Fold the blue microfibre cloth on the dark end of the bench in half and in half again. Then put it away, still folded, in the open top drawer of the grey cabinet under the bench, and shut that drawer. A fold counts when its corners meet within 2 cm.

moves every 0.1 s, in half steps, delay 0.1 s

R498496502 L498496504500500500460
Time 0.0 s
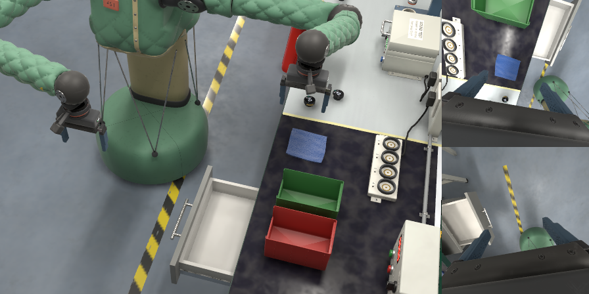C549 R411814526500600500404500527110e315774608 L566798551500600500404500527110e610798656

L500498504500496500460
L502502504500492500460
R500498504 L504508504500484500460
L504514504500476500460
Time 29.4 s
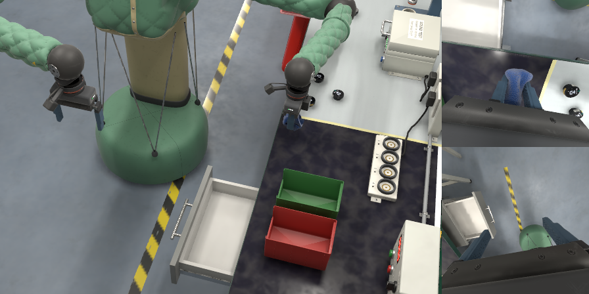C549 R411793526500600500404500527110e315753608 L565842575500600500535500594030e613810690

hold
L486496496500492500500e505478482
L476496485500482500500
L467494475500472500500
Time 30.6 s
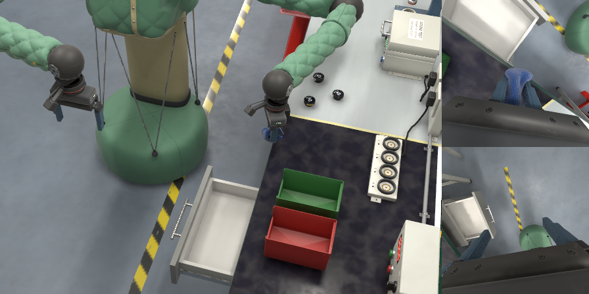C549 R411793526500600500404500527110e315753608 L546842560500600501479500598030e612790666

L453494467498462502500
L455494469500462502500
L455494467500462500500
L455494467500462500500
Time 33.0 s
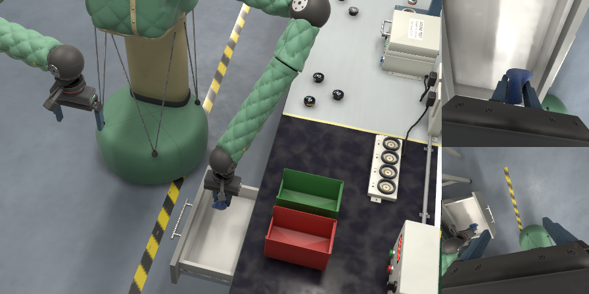C549 R411793526500600500404500527110e315753608 L510895532500600500404500528030e565746596

Le486518484
hold
L500494504
hold
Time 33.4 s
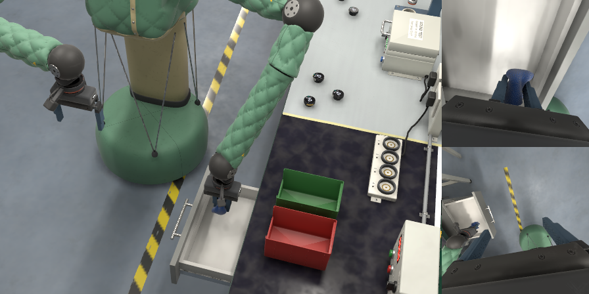C549 R411793526500600500404500527110e315753608 L510898532500600500404500528030e564746596

hold
hold
R500500502 L500500502
R500512504e514526492 L500512502e490528490
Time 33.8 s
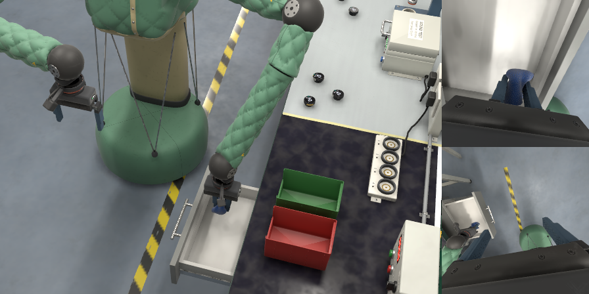C549 R411793526500600500404500527110e315753608 L510898532500600500404500528030e564746595

R498530504e512544494 L500528502e490546490
R498546502e512556494 L500544502e492560490
R498550500e512558492 L498550502e490564488
R500550502e512558492 L500550502e490562486
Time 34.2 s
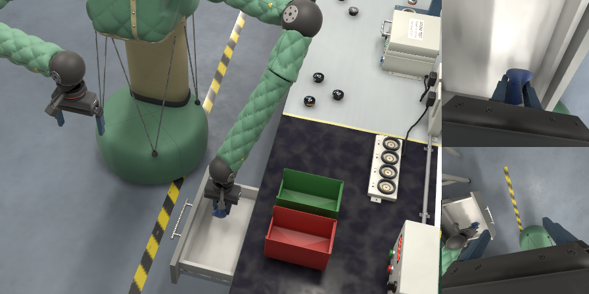C549 R411801526500600500404500527110e315761608 L510906532500600500404500528030e563755595

R498540504e512552492 L500538502e492554490
R498532504e512546494 L498530502e492550492
R498536504e512550494 L498534504e492554492
R500532502e514550494 L500532502e494554494
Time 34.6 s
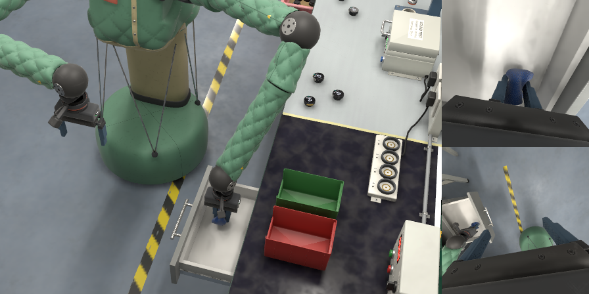C549 R411810526500600500404500527110e315770608 L510915532500600500404500528030e563764595

R500520502e514536494 L500520500e496542496
Re512520494 L500504502e496524494
Le492514490
hold
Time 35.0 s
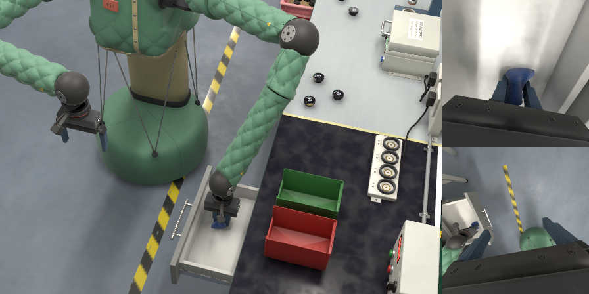C549 R411814526500600500404500527110e315774608 L510919532500600500404500528030e564767596

hold
hold
L500496502500500500540
L500496502500500500540
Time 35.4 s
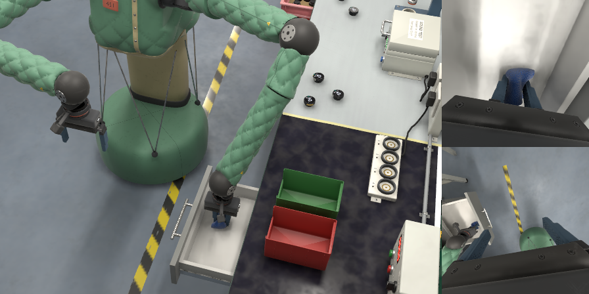C549 R411814526500600500404500527110e315774608 L510919532500600500404500528030e564767596

L498496502500500500540
L498496502500500500529
hold
hold
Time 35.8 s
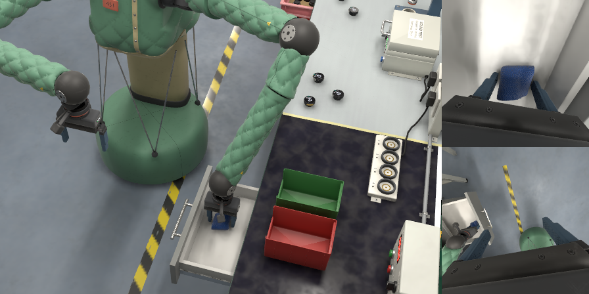C549 R411814526500600500404500527110e315774608 L510919532500600500404500528076e564767596

L500484502
L502464500
L500436500
L498410500
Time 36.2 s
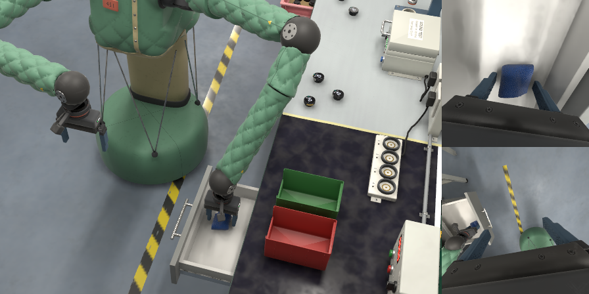C549 R411814526500600500404500527110e315774608 L510915532500600500404500528076e566764599

L492402502
L488412504
L488436506
L494468504
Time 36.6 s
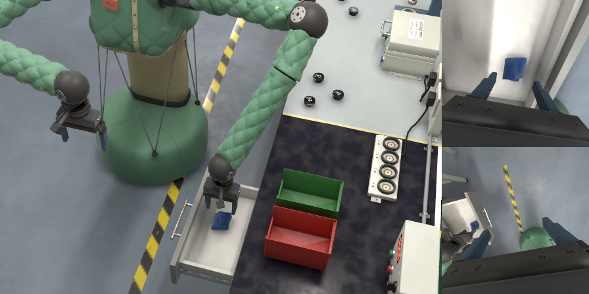C549 R411814526500600500404500527110e315774608 L508896532500600500404500528076e571756605

hold
hold
hold
L498496502500508500522
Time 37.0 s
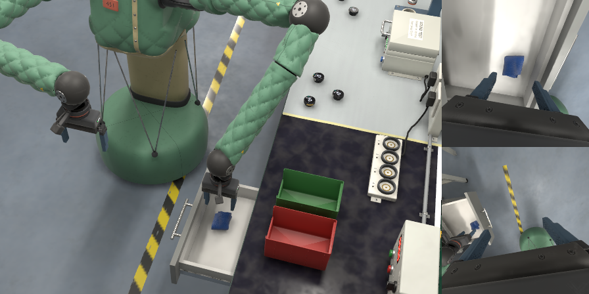C549 R411814526500600500404500527110e315774608 L508895532500600500404500528076e571756606

L498498502500518500500
L498502502500528500500
L498504502498534500500
L498504504498536500500
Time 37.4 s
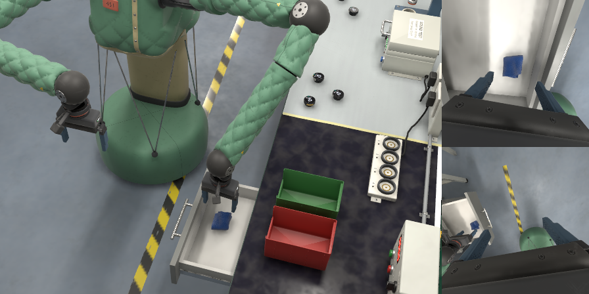C549 R411814526500600500404500527110e315774608 L508895532500600500409499542098e571758606

L498504504500538500500
L498504502500538500500
L496504502500538500500
L496504502500538500500
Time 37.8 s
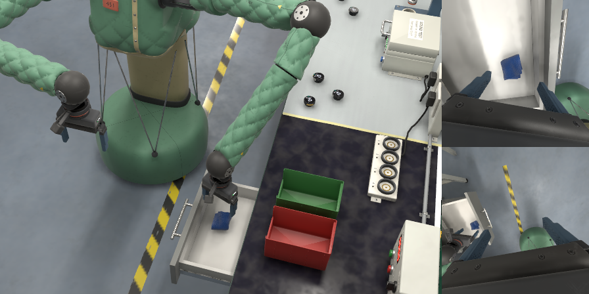C549 R411814526500600500404500527110e315774608 L507897532500600500424500565098e572760605

L498504504500538500500
L498504504500538500500
L498502502498538500500
L498502502498538500500
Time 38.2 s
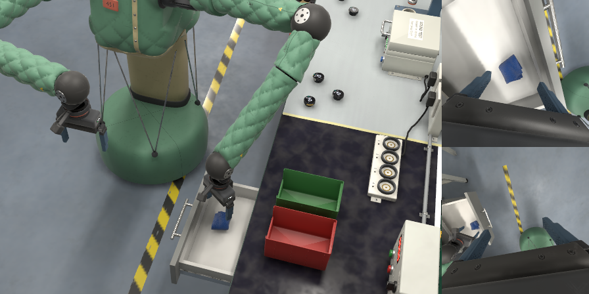C549 R411814526500600500404500527110e315774608 L507899533499600500446499584098e573762605

L498504502500538498500
L498504502500538498500
L496504502500538500500
L498504504500538500500
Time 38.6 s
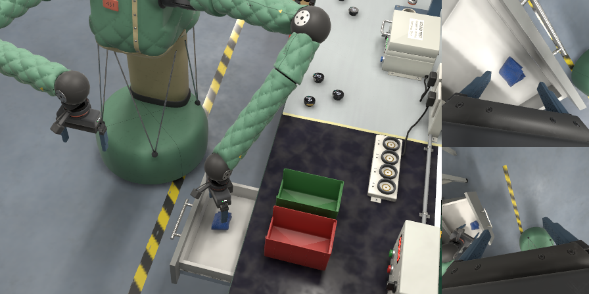C549 R411814526500600500404500527110e315774608 L506900533500600500471500596098e573764604

L498502502500538500500
L498502502498536500500
L498504502498538500500
L498504502500536500500
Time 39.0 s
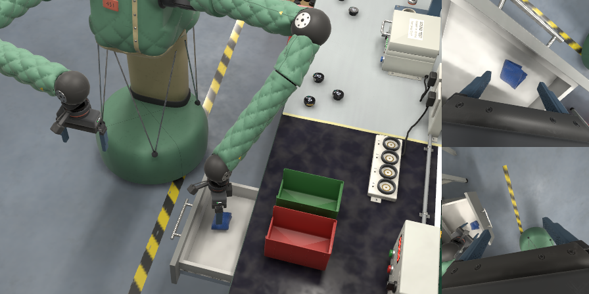C549 R411814526500600500404500527110e315774608 L506902533500600500498500600098e573765604

L498504502500534500500
L498512504500524500500e479506477
L498520504500514500500e467498469
L496530502e457500461
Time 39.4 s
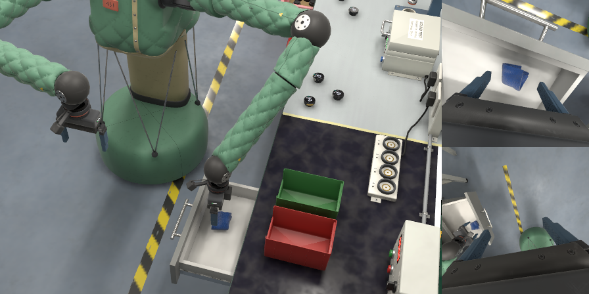C549 R411814526500600500404500527110e315774608 L506905533500600500520500598098e571765602

L498536502e461510463
L500542502
L500540502
L500540502e465522465
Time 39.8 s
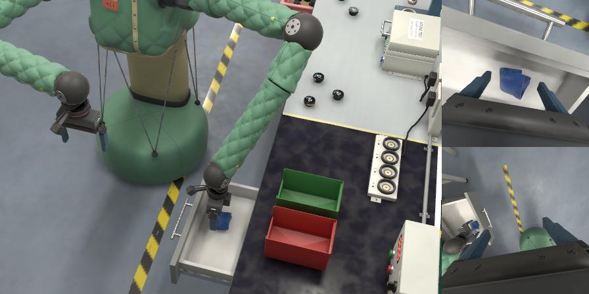C549 R411814526500600500404500527110e315774608 L505914533500600500521500598098e565767597

L498534502e453508461
L498518502e461504469
Le479508481
hold
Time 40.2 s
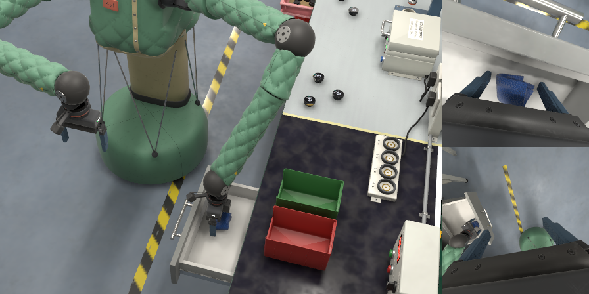C549 R411814526500600500404500527110e315774608 L505920533500600500521500598098e559766593

L500496502
L500496502500502500466
hold
hold
